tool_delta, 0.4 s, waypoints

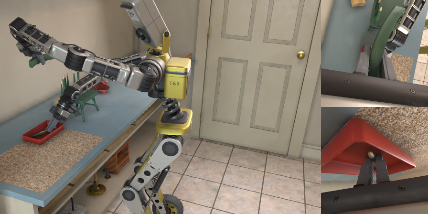R -526 775 1475, -48 78 -40, 64 0 -77, 8. L -546 439 1509, 17 85 50, 95 0 -32, 18. Base. Camera 798, 1 40 92, 100 -3 0

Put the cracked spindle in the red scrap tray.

R501500500500500500526 L500500500500500500482 B500500500
